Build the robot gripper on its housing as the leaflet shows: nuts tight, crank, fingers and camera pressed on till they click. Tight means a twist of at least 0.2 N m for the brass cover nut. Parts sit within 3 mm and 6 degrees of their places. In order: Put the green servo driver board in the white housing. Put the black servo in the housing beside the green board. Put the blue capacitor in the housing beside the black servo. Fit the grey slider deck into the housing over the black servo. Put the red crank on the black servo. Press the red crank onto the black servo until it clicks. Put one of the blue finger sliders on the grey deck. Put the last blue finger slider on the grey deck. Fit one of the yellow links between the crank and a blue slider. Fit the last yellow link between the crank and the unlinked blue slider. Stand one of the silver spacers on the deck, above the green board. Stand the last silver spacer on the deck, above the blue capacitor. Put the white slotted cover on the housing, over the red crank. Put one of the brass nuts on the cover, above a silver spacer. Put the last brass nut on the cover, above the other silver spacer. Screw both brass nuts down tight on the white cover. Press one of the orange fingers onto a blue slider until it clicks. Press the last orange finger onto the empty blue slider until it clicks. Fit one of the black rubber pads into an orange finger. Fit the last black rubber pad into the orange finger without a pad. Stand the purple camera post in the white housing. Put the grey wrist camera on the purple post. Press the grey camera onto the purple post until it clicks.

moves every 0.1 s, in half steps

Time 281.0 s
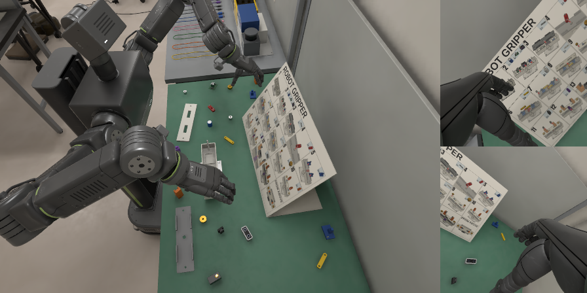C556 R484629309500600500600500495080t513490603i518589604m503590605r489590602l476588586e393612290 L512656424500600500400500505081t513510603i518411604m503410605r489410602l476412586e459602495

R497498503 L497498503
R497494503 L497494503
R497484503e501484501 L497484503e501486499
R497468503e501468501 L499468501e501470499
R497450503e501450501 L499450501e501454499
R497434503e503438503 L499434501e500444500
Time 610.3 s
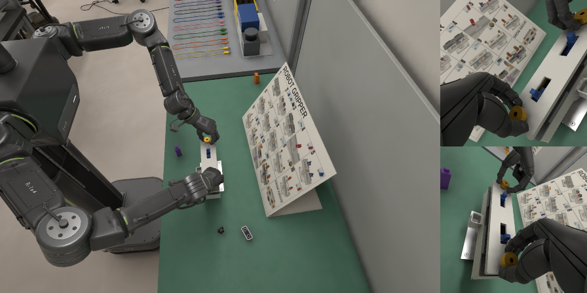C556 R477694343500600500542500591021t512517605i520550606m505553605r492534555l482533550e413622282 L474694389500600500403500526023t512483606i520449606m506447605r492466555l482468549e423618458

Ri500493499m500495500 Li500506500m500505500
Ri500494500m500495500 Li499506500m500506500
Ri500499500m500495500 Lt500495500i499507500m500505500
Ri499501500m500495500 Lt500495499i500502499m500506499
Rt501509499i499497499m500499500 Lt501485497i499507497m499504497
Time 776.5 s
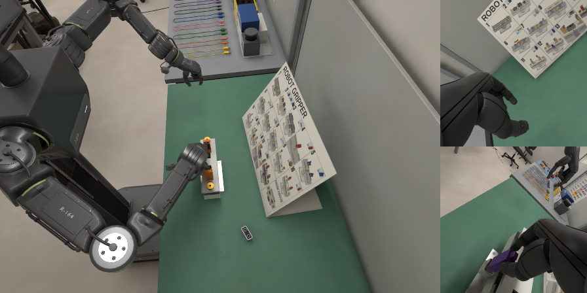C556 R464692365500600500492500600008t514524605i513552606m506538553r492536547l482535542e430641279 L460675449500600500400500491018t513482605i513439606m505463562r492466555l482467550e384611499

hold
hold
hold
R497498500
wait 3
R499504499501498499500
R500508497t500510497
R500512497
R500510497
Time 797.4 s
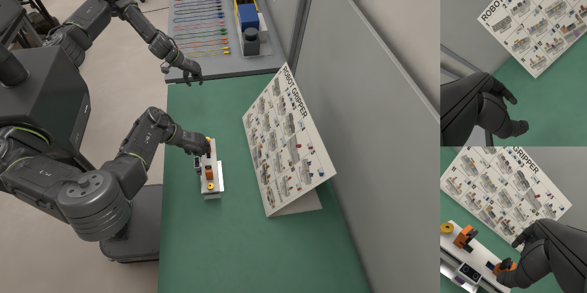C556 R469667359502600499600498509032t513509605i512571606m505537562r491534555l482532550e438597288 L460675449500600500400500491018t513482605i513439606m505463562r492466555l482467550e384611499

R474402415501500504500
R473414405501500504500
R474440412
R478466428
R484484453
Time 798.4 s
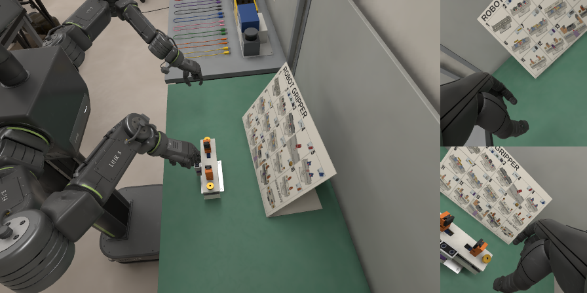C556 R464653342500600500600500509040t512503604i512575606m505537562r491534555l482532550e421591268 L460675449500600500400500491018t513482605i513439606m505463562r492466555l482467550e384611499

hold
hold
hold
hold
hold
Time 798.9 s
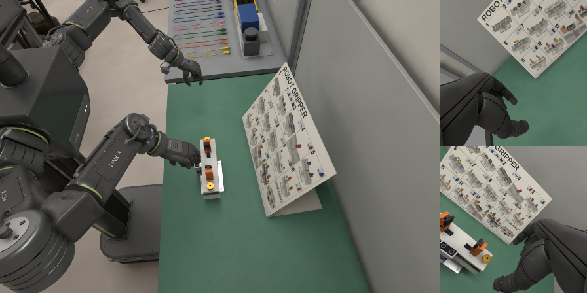C556 R464653342500600500600500509040t512503604i512575606m505537562r491534555l482532550e421591268 L460675449500600500400500491018t513482605i513439606m505463562r492466555l482467550e384611499

done
